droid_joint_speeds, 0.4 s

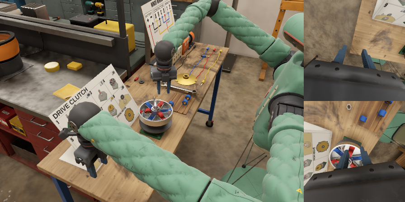R joints 118 8 -99 100 -64 80 -37, 611 220 171, 0 0 -100, -82 -58 -1, 34. L joints -1 104 12 97 105 -98 10, 612 724 198, 0 0 -100, 0 -100 0, 46. Torso joints 506. Base. Camera 253 1045 807, 36 -70 -61, -90 -44 -2

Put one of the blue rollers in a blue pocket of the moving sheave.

[-0.13, 0.12, 0.03, 0.14, -0.14, 0.03, -0.61, 0.69, 0.00, 0.00, 0.00, 0.00, 0.00, 0.00, 0.00, 0.58, 0.000, 0.000, 0.000, 0.000]
